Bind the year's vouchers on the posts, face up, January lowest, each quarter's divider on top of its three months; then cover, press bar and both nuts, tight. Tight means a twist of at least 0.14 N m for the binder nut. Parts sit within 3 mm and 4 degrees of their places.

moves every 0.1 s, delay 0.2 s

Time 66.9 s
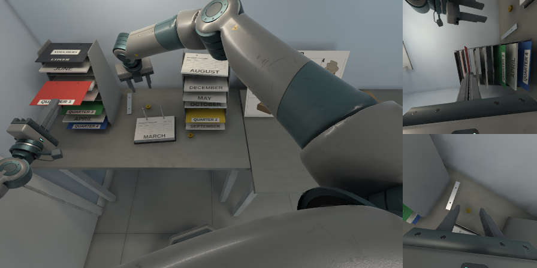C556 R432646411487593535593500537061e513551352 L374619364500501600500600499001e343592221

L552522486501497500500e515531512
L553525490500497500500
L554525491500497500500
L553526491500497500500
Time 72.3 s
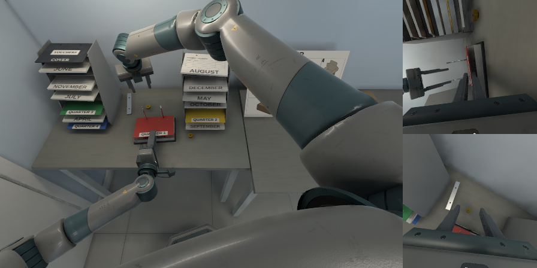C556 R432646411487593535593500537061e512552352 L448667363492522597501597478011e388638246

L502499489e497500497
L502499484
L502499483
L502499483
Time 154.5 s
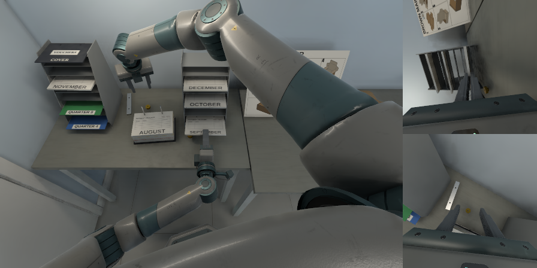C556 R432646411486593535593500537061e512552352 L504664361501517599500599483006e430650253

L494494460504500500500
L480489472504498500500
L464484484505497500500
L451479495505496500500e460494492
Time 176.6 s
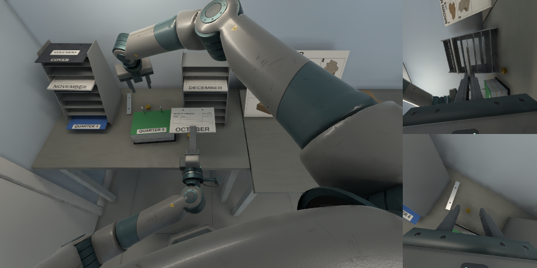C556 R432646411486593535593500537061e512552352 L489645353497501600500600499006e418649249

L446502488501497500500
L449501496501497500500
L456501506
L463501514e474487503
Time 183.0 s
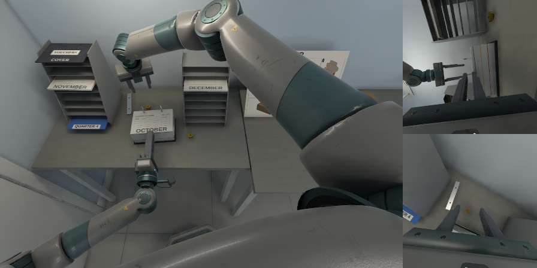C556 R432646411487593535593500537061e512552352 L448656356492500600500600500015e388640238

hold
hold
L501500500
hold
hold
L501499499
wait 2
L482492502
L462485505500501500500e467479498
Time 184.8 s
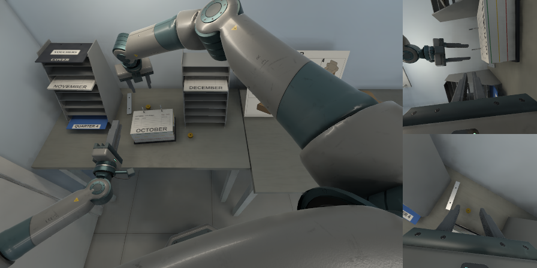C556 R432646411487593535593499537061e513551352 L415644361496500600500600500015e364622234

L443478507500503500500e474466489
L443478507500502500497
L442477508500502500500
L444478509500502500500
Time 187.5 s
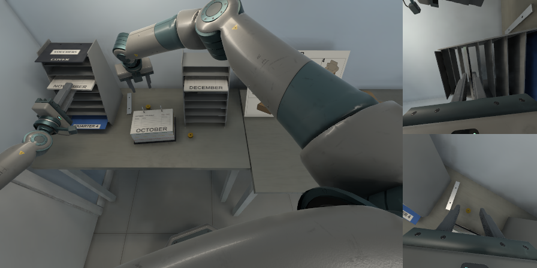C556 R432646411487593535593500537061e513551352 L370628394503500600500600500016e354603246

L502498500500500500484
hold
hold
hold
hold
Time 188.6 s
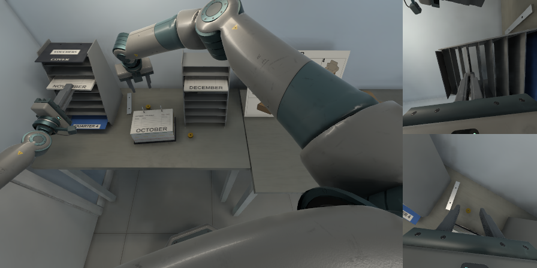C556 R432646411487593535593500537061e513551352 L369627393503500600500600500006e353603245

L502496449e486487460
L502497449
L505497450
L514499452
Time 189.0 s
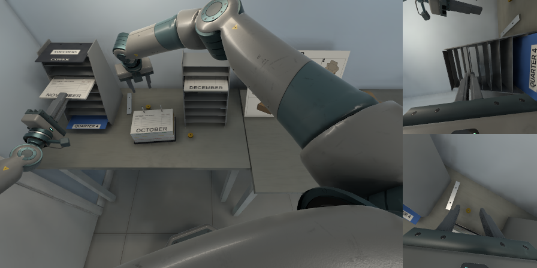C556 R432646411487593535593500537061e513551352 L369627378502500600500600500006e348599232

L524500456
L535503464
L542506473501499500500e503507494
L548510482501498500500
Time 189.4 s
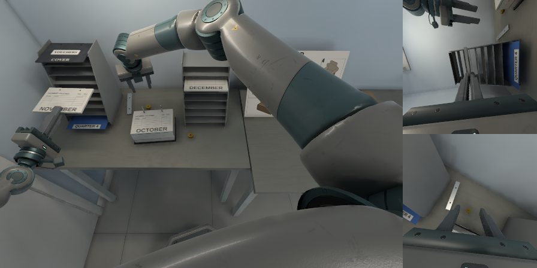C556 R432646411487593535593500537061e513551352 L373627361503500600500600500006e344595219

L552514489500497500500
L555517492500497500500
L557517493500497500500
L557517493501497500500e526539518
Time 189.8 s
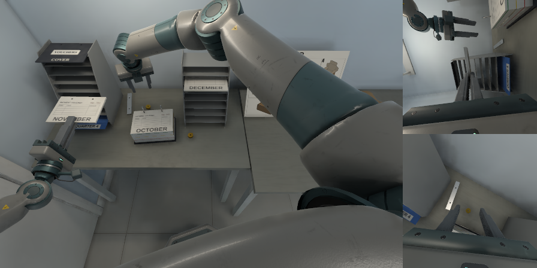C556 R432646411487593535593500537061e513552352 L390631353500500600500600500006e348602220

L556518493501496500500
L556518494500496500500
L554517496500496500500
L552515501e535536520
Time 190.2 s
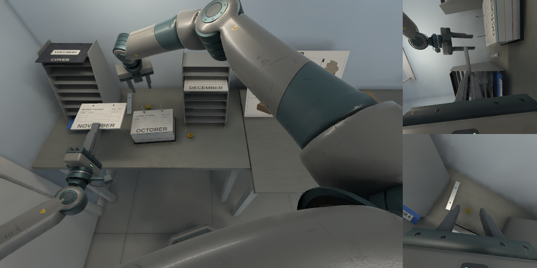C556 R432646411487593535593500537061e513552352 L407637351496500600500600500006e355613224

L548512506501498500500
L544509511
L540507515e531522525
L537506519
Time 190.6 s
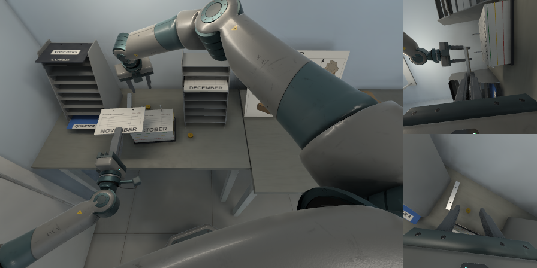C556 R432646411487593535593500537061e513551352 L425643351492500600500600500006e367626230

L536504522
L535504523
L533503522e528512527
L525502516
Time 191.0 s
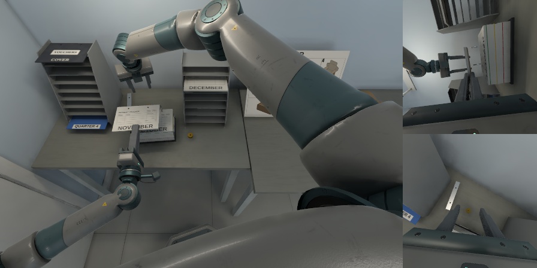C556 R432646411487593535593500537061e512552352 L438646358491499600500600501006e378634238

L516500509
L508500503
hold
hold
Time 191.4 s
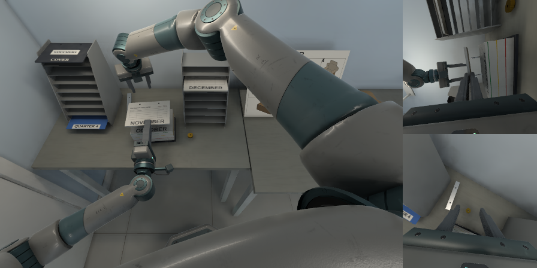C556 R432646411487593535593500537061e512551352 L447647364491499600500600501006e386637245

L501498499500500500500
hold
hold
L501499500
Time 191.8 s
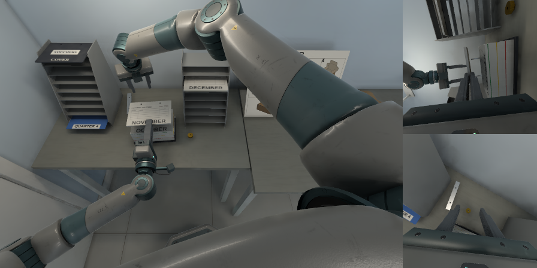C556 R432646411487593535593500537061e512551352 L448647364491500600500600500006e387637246

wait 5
L501499499
hold
hold
L500500498
L500501497
L500503497
L501504497
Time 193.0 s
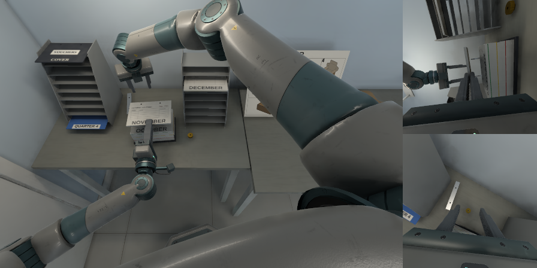C556 R432646411487593535593500537061e512551352 L448647364491500600500600500006e387637246

L501505498
L501505499
L501505500500499500500
L501505499
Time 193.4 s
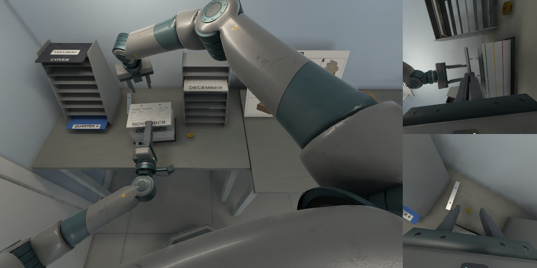C556 R432646411487593535593500537061e512551352 L448649363491500600500600500006e387638245

L501504499
L501504499
hold
hold
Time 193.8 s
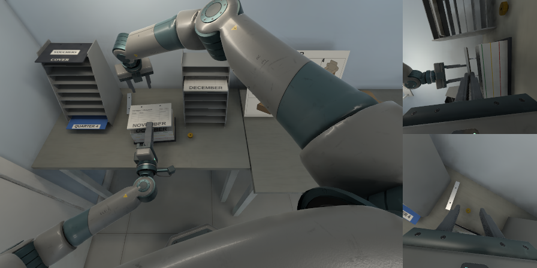C556 R432646411487593535593500537061e512551352 L448651364491500600500600500006e388639244

hold
hold
L501504498500500501514
L501508497500500501506
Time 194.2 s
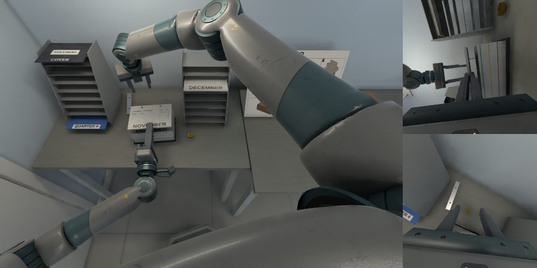C556 R432646411487593535593500537061e512551352 L448652364491500600500600500006e388639244

L502508497
hold
hold
hold
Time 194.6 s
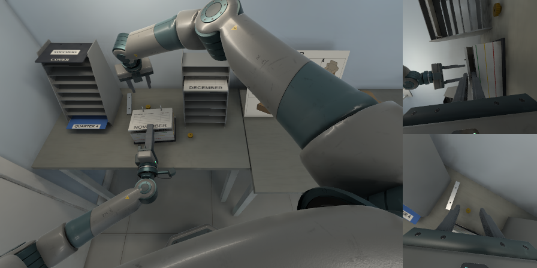C556 R432646411487593535593500537061e512551352 L448654363491500600500600500012e389639244

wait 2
L501499494
L501499489500500500505
L502499484e496499493
L502498483500500500503
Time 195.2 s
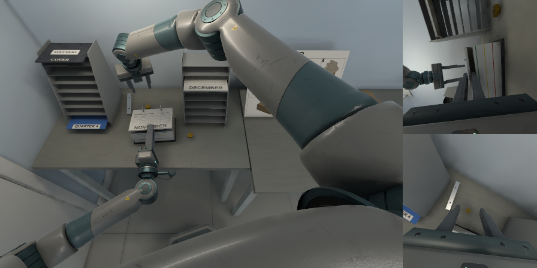C556 R432646411487593535593500537061e512551352 L448654362491500600500600500012e389639243

L502499483
L502498484
L502499489
hold
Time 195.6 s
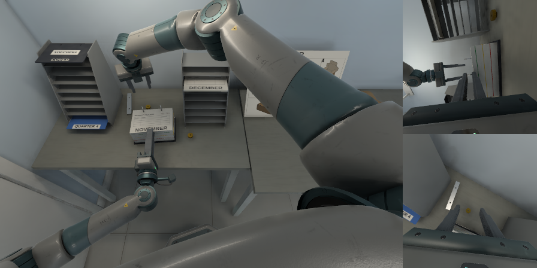C556 R432646411487593535593500537061e512552352 L448654357491500600500600500015e388640240

L501499498501500500500
hold
hold
L520490504500501500500
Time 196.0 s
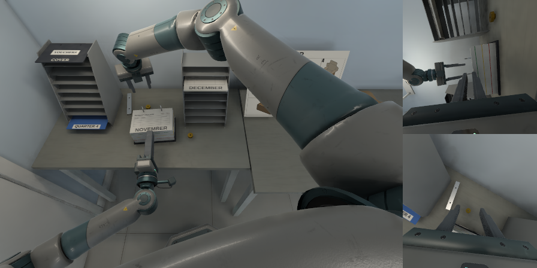C556 R432646411487593535593500537061e512552352 L449654355491500600500600500015e387640238

L540481508500502500500e523508521
L555474512500503500500
L557474513500503500500
L556473512500503500500e538508529
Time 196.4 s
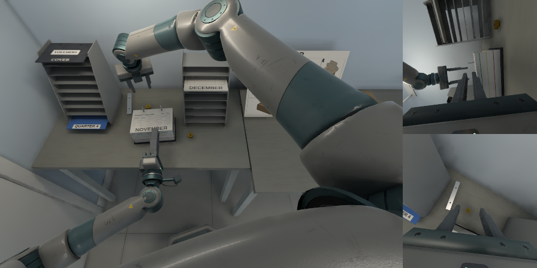C556 R432646411487593535593499537061e512552352 L457651356492500600500600500015e391641241

L556472512500503500504
L556472511500503500500
L556473510500503500497e541503529
L556472510500503500500
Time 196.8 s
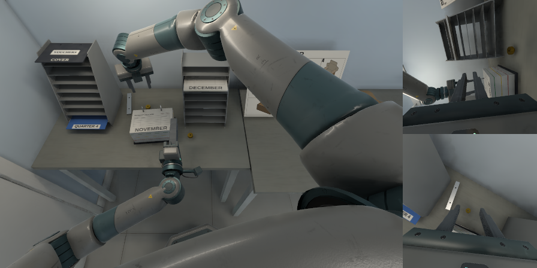C556 R432646411487593535593500537061e512551352 L476641361496500600500600500019e404644250

L554472511500503500500
L548475515500503500500e538495528
L540480520
L527486525500502500500
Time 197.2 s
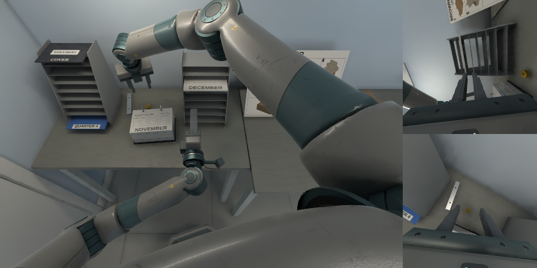C556 R432646411487593535593500537061e512551352 L495632365499500600500600500016e419645260

L516492528
L507496531
L502497533e505487523
L501499531
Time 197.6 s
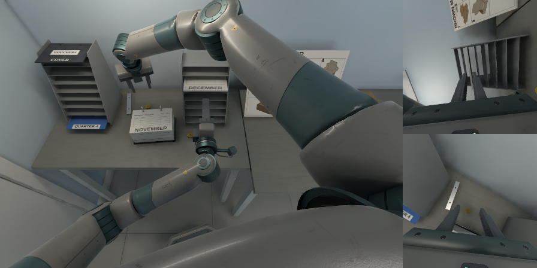C556 R432646411486593535593500537061e512552352 L504628374500500600500600500016e429643268

L500499528
L501499523
L500499520
L500499518
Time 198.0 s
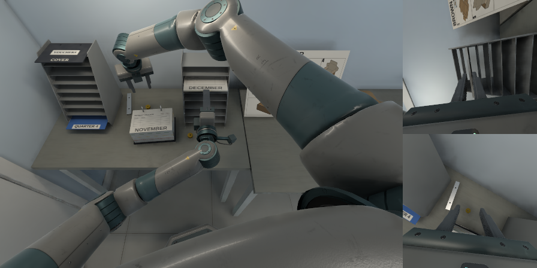C556 R432646411486593535593500537061e512551352 L505628385501500600500600500016e431639275

L500499517
L500499511
L500499505
hold
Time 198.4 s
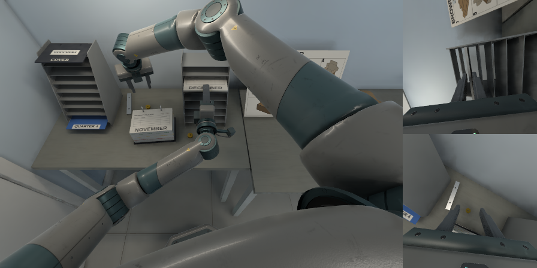C556 R432646411486593535593500537061e512551352 L505628392501500600500600500016e433637279

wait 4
L499499499
hold
hold
hold
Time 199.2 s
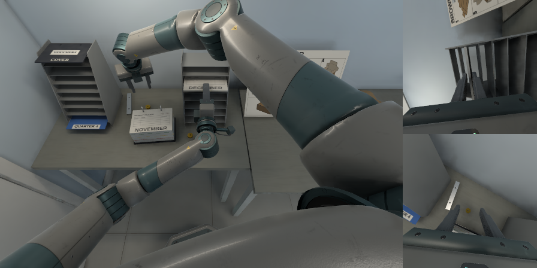C556 R432646411486593535593500537061e512551352 L505628392501500600500600500016e433636279

L500499498500500500484
hold
hold
L500499499
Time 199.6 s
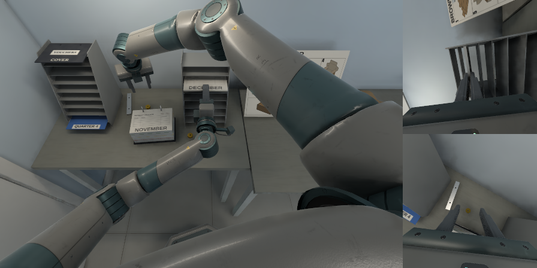C556 R432646411486593535593500537061e512551352 L505628392501500600500600500006e433636279

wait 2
L500497495
L500496489
L500496474e493506490
L500497460
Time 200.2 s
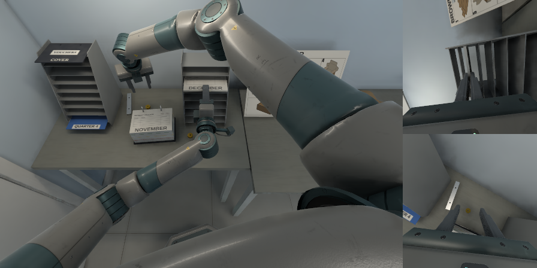C556 R432646411486593535593500537061e512551352 L504628392501500600500600500006e433636279

L500498451
L499498448
L498497448e490515473
L496498449
